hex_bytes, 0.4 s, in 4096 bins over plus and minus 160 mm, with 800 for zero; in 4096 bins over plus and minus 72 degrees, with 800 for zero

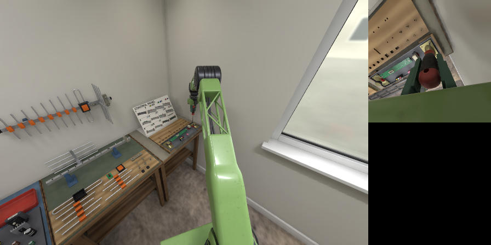R 90 598 1075, 0 100 1, 85 0 53, 32. Base. Camera 760, 0 56 83, 100 0 0

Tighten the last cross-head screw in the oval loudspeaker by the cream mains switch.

7FE801804805801509FEB800800800
